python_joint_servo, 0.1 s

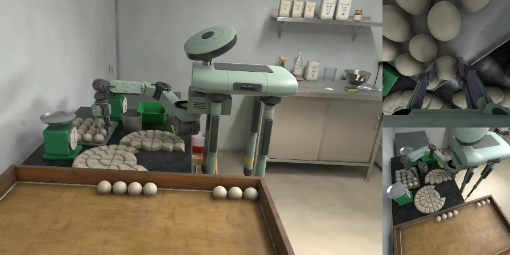R joints 69 101 -76 107 -70 96 85, 671 -87 36, -2 12 -99, -70 -71 -8, 44. Torso joints 618. Base. Camera 216 1521 717, -1 -93 -36, -100 -1 6
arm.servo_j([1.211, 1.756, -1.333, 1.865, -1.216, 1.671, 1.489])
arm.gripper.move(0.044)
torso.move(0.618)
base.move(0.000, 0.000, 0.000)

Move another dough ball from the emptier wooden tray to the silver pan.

arm.servo_j([1.210, 1.749, -1.344, 1.873, -1.226, 1.661, 1.494])
arm.gripper.move(0.060)
